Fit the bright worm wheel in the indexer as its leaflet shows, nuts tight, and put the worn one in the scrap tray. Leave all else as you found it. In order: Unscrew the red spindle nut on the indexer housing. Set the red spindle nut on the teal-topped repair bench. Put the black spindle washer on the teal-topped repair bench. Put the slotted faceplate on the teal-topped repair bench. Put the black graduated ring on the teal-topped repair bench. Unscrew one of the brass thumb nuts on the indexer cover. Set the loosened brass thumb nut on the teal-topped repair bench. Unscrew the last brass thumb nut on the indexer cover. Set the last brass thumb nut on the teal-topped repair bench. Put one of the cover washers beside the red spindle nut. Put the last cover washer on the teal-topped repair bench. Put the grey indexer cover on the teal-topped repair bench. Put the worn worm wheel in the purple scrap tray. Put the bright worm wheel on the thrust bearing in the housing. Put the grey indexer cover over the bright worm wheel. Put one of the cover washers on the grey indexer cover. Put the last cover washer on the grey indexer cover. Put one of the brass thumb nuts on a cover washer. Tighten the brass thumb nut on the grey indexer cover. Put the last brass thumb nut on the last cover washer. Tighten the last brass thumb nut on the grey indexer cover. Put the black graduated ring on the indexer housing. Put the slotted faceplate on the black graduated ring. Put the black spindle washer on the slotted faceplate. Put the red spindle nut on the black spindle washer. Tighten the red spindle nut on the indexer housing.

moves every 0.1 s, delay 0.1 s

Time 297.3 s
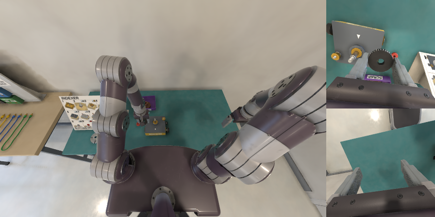C557 R598642314500600500400500500094e563535279 L467679340499600499400499496057e464555321 E500557

L534499512
L523504508
L514507504
L506507502
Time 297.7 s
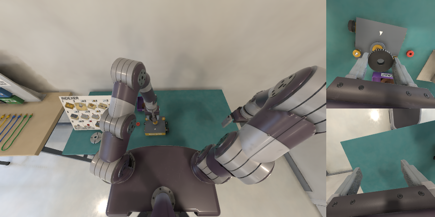C557 R598642314500600500400500500094e563535279 L481678345499600499400499496057e474557321 E500557

L501505500
L499502499
hold
hold
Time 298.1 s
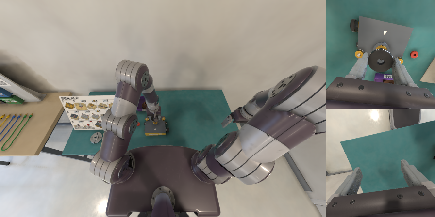C557 R598642314500600500400500500094e563535279 L483681346500600500400500496057e475559322 E500557

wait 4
L498499499
hold
hold
hold
L499503499
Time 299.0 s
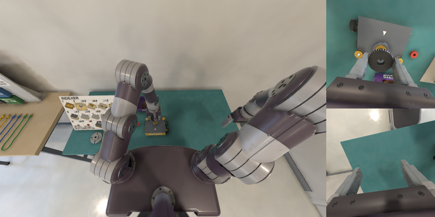C557 R598642314500600500400500500094e563535279 L483681346500600500400500496057e475559322 E500557

L499506499
L499508499
L499508499
L499508499
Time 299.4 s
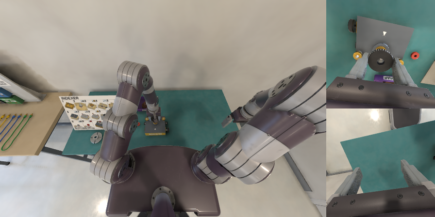C557 R598642314500600500400500500094e563535279 L483685346500600499400500496057e475561324 E500557

L499508499
L499508499
L499508499
L499510499
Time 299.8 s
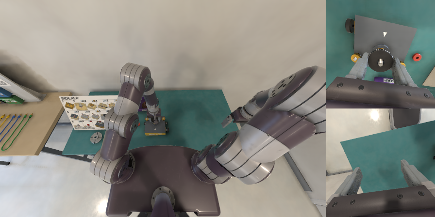C557 R598642314500600500400500500094e563535279 L483688346500600500400500496057e476564326 E500557

L499512499
L499512499
L499512499
L499510499
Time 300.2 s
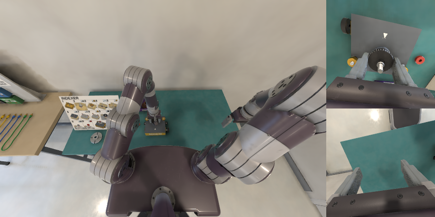C557 R598642314500600500400500500094e563535279 L483694346500600500400500496057e477569328 E500557

L499507499
hold
L500501499
hold
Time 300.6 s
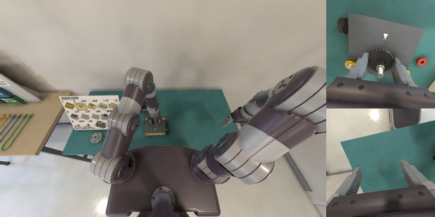C557 R598642314500600500400500500094e563535279 L483696346500600500400500496057e478572330 E500557

hold
L499500499
L499500499500500500514
L500500499500500500513
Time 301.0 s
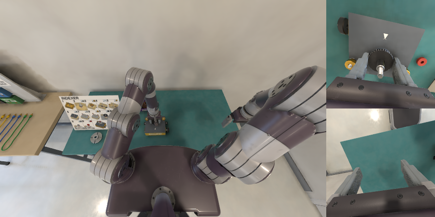C557 R598642314500600500400500500094e563535279 L483696346500600500400500496058e478572330 E500557

hold
hold
L499498498
L499495499
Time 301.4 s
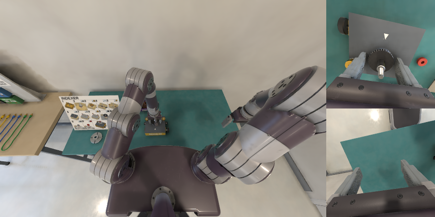C557 R598642314500600500400500500094e563535279 L483697346500600500400500496070e478572330 E500557

L499491499
L499485499
L499479499
L499471499
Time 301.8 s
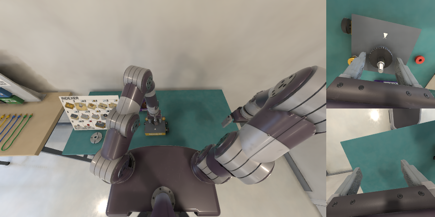C557 R598642314500600500400500500094e563535279 L483692346500600500400500496070e477568328 E500557

L496468498
L480474495
L462483491500500500484
L451491489
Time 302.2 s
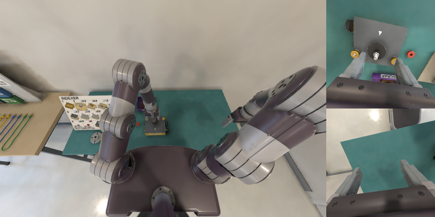C557 R598642314500600500400500500094e563535279 L477680345500600500400500496069e472558322 E500557

L446497487
L445501486
L445502487
L445503486
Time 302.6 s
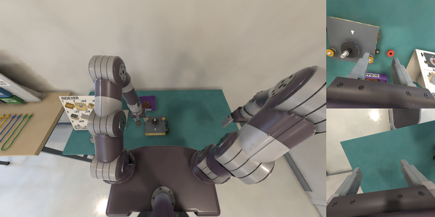C557 R598642314500600500400500500094e563535279 L456679340501600500400501496054e458554322 E500557

L445504486
L444506486
L444507485
L445507485
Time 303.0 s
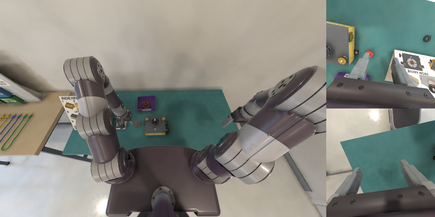C557 R598642314500600500400500500094e563535279 L436681335501600500400501496054e439555321 E500557

L445508485
L445509485
L446510485499500502500
L446511486
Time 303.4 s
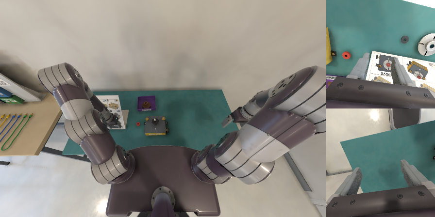C557 R598642314500600500400500500094e564535279 L410685329501600500400501496054e421559317 E500557

L447512486
L447513486
L448515486500500501500
L450517487
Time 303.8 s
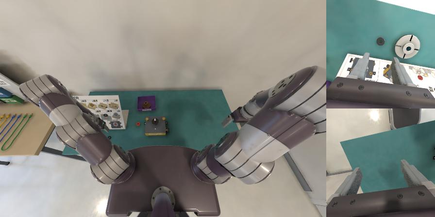C557 R598642314500600500400500500094e564535279 L388690323501600500400501496054e405565310 E500557

L454519488
L463521490
L473521492
L484518495
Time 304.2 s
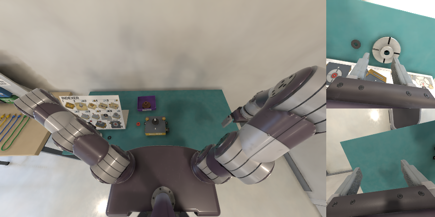C557 R598642314500600500400500500094e564535279 L371699319501600500400501496054e394576305 E500557

L492515497
L497511499
L500507499
L500503499
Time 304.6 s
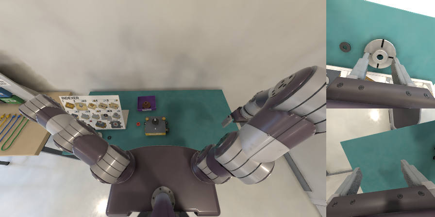C557 R598642314500600500400500500094e564535279 L367705318500600500400500496054e390583305 E500557

hold
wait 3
L501499500
L502499500
hold
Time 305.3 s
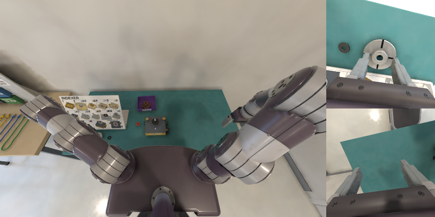C557 R598642314500600500400500500094e564535279 L367706318500600500400500496054e390584305 E500557

hold
L501499499
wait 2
L501502500
L502506500
